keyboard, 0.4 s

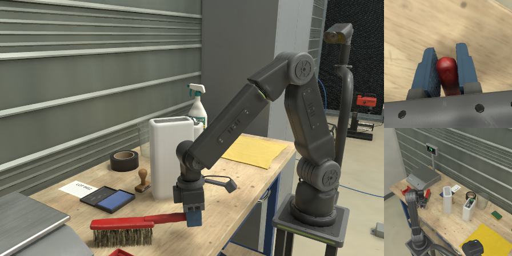R 7 461 692, 7 100 0, 8 0 -100, 22. Camera 520, 0 29 96, 100 -1 0

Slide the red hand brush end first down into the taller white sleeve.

> a2 r22 w1 k1 e2 x22
